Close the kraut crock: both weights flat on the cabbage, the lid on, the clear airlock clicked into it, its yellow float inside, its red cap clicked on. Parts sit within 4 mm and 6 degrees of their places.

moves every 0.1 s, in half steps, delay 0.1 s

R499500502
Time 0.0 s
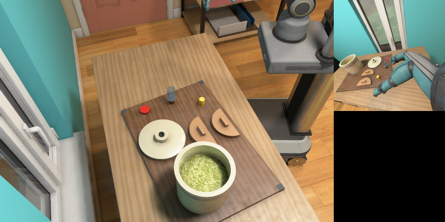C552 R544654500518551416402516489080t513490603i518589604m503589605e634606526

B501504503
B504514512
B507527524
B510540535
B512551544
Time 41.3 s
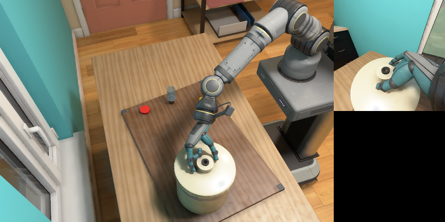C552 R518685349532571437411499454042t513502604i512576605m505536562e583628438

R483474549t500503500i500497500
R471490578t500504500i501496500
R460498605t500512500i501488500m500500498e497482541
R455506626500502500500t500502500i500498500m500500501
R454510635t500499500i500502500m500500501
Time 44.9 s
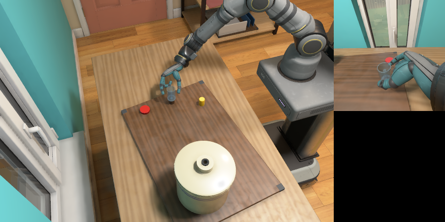C552 R494716446504565424400500494030t513510605i513568605m505537563e571631473

Rt500510500i500488500
Rt500509500i500495500
Rt500501499i500496499
Rt500508498i501490497m500500498
Rt501514496i502483495m500500497
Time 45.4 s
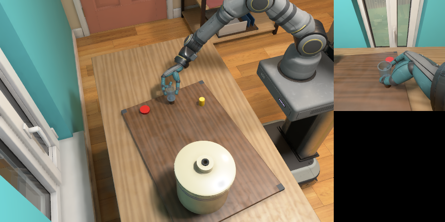C552 R494717446504565425400500494019t513517605i513561606m505536562e571632473

R500492500t501517496i502484495
R500482500t501519495i502483495m500500497
R500466500m500500497
R499454501
R500448500m500500497
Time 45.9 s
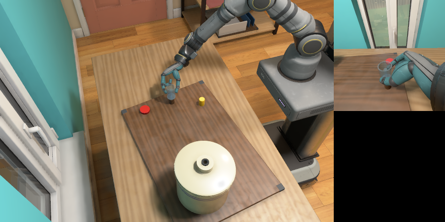C552 R494714446504566425400500495017t513518604i513559605m505537558e572630473

R500450500
R500464500
R500478500t501517496m500500498
hold
hold
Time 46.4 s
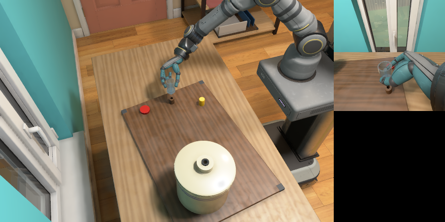C552 R494706446504566425400500495017t513518604i513559605m505537555e575626472

Rt501518495m500501498
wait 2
R501488480
R502474458
R504454422500496500500
R508442397500492500500
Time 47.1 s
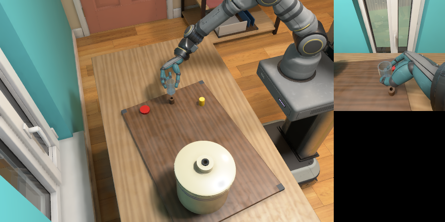C552 R494704444504565425400500495018t513518604i513559605m505538552e577625471

R515434380500488500500
R519434373500486500500
R523432372500484500500
R526432372500484500500
R531432371500484500500
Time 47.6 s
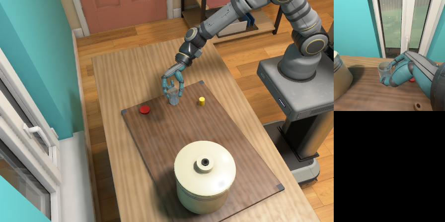C552 R498690418511566425401500486018t513518604i513559605m505538552e583619464

R532434372500484500500
R535436373500484500500
R535436373500484500500
R536438371500484500500
R538440370500484500500
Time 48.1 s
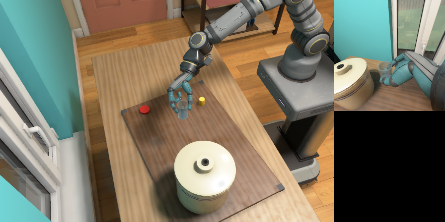C552 R504678394518566427403500476018t513518604i513559605m505538552e588617457

R539446369499484501500
R539452369499486501500
R542460369500490500500
R542470371500494500500
R537486390
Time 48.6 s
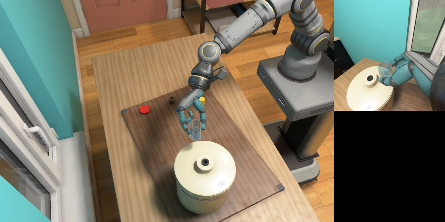C552 R513667364526566430406500465018t513518604i513559605m505538552e589618449

R529498413
R516504447
hold
hold
hold
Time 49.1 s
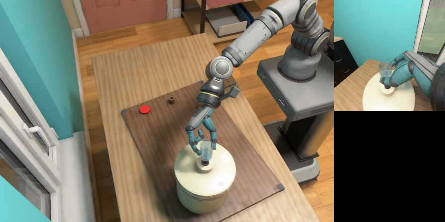C552 R517667349527566430407500464018t513518604i513559605m505538552e589621441

hold
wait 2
R501506501499500501500
R503516503
R503526503
R500530503499500501500e496506498
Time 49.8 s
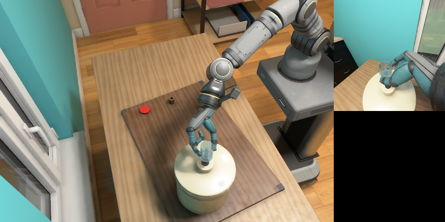C552 R518668349526566430407499464018t513518604i513559605m505538552e589621441

R499530501
R499526501
R500524503
R500520503
R500516503
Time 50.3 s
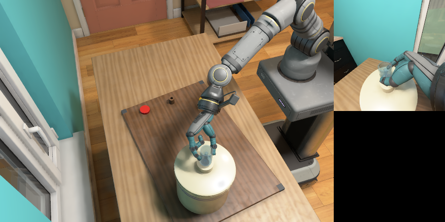C552 R518674349526566429407498464018t513518604i513559605m505538552e588622441

R499512501
R499510501
hold
R499498501
R499492501
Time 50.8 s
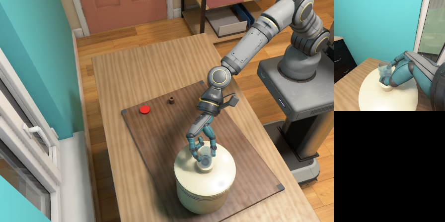C552 R518675349526565429407498464018t514518604i513559605m505538552e587623441

R499490501
hold
hold
R500494503
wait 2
R500498503t502513497i502487497
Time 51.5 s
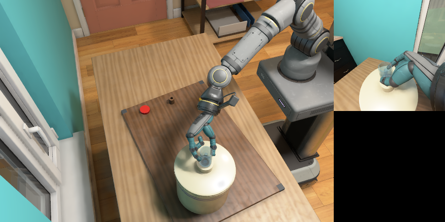C552 R518674349526566429407499464018t512518604i512559605m505538552e587623441

R500500503t501504499i501495499
Rt500499500i500501500
R498498504t500499500i500501500
R497482511t500498500i500502500
R494466520t500498500i500502500
R492460527t500495500i500506500m500500502
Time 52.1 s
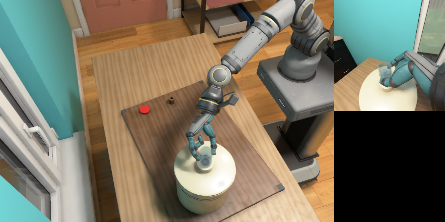C552 R518674350526566429407498464021t512516604i512561605m505538552e587623441

R492468532t500491500i500509500m500499505
R491492546i500508500m500498506
R493516563t501500500i501500500m500499506
R494540588i500497500m500500505
R494554606
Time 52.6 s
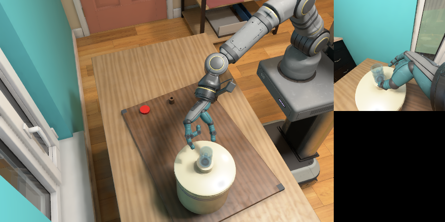C552 R516670357526566429407498464032t512508604i513570605m505536558e589620445

R497562617
R500566620503498500500m500500501
R502564623
R502564623504498499500m500500501
R505562623504500499500
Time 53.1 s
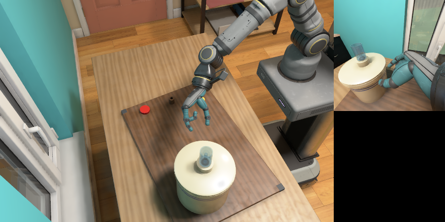C552 R516683382526566430407498464027t513511604i512566605m505536562e589617455

R507562622504500499500
R509562625506500500500
R511560624
R512560625e488504525
R514560624503500500500
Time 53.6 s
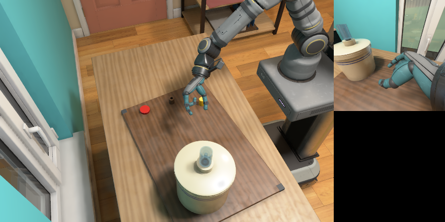C552 R518696408526568432407499464027t513511604i512566605m505536562e588616462

R514560624
R515560622
R518560620
R520560613
R519554594
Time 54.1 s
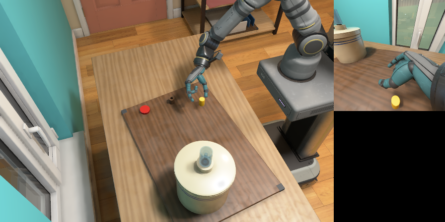C552 R521708431525569432406499465027t513511604i512566605m505536562e584619469

R516546570
R510530543
hold
R501506507
hold
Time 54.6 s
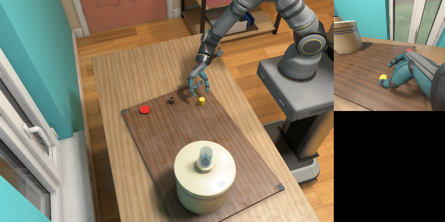C552 R524716445526569432407500464027t513511604i512566605m505536562e579623474

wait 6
R499500499
hold
hold
R502516493
R503532489501498499500
R505540485
R503534489t500503500i500497500
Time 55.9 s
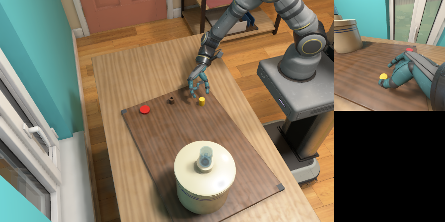C552 R524719444526569433407500464027t513511604i512566605m505536562e578624474

R503524492t500508500i500492500
R502514496t500512500i500488500
Rt500511500i501488500
Rt500510500i501488500
Rt500509500i501494500
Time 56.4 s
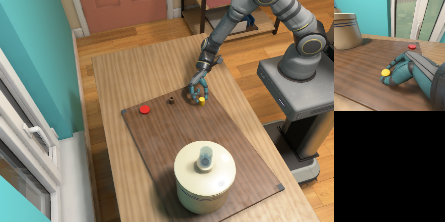C552 R524724442527570433407501463012t513521604i513556606m505536562e575627474

Rt500500499i500497499
Rt501504498i501493497m500500498
Rt501508497i502489496m500500497
R500492500
R500484500t501512497i501490497m500500497
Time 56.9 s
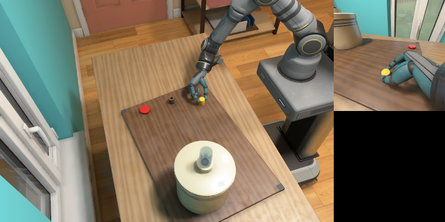C552 R524724442527570433407501463010t513522604i513552605m505537561e575627474

R500468500m500500497
R500456500
R499448501m500500497
R500448500
R500462500
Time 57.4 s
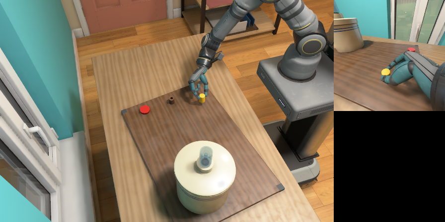C552 R524717442526570433407500464009t513523604i513552605m506537557e579623473

R500478500m500500498
hold
hold
Rm500501498
hold
hold
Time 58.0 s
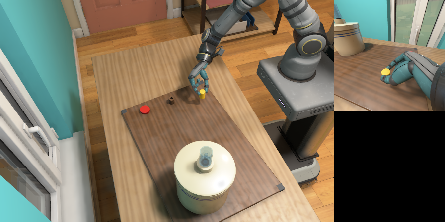C552 R524712442527570433407501464009t513523604i513552605m506537553e582620473

R495488483
R487476463
R480456434
R475444417
R476432400
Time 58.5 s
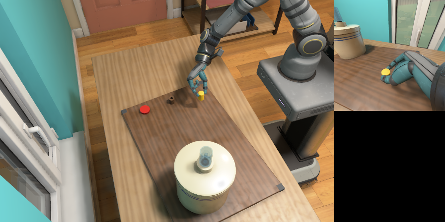C552 R523709437527570433407501463010t513523604i513552605m506538553e583619471

R477424393
R482420392
R484418392499502501500
R489418393
R491418394
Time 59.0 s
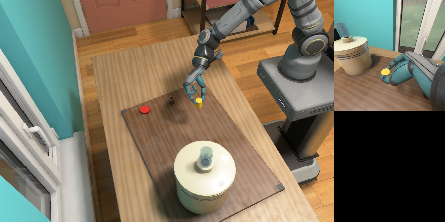C552 R518693414526570433407501464009t513523604i513552605m506538553e590615464

R493416392
R496416392
R496418392
R497420391
R499422390
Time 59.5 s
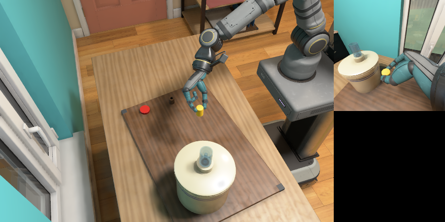C552 R517678394526570433407500464009t513523604i513552605m506538553e595613459

R500424388
R502428384
R502434381
R503446380
R503460383
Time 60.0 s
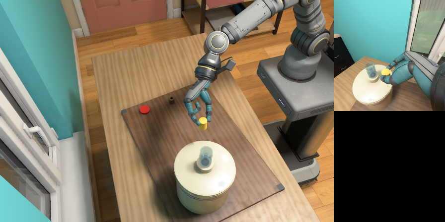C552 R517661367526570433407500464009t513523604i513552605m506538553e594614452

R503480400
R503498421
R502506452
hold
hold
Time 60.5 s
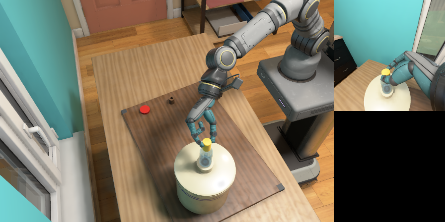C552 R518658350526570433407500464009t513523604i513552605m506538553e590620441

hold
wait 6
R498498504
hold
hold
hold
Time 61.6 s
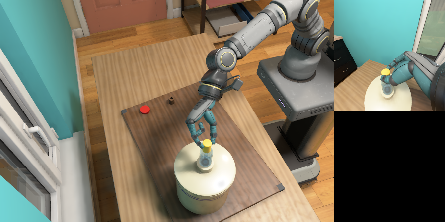C552 R517659349526569433407500464009t513523604i513552605m506538553e590621441

R501522501499500499500
R500542500497500497500
R500546500
R499536501t500508498i501492498
R500518503t500503499i500497499
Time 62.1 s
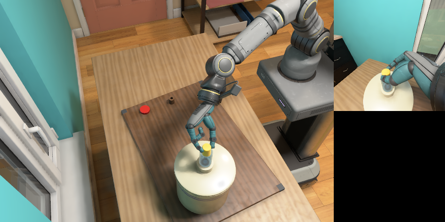C552 R518664349527568432407501464010t513523604i513552605m506538553e589621441

R500512503t500499500i500501500
Rt500499500i500501500
Rt500498500i500502500
Rt500498500i500503500
Rt500494500i499509500m500500501
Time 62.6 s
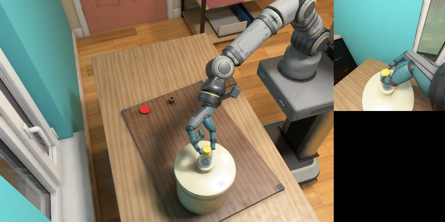C552 R518666349526568432407500464013t513520604i513553605m506538553e588621442

Rt500492500i499512500m500499505
Rt500495500i499514500m500498506
Rt500499500i500507500m500499506
Ri501500500m500500505
Ri500497500
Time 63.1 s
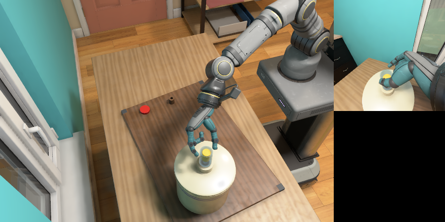C552 R518667349526568432407501464024t512514604i512566605m506536559e588622442

R499496501m500500503
R497488506
R495478513
R485484528
R473502544t500497500i500503500
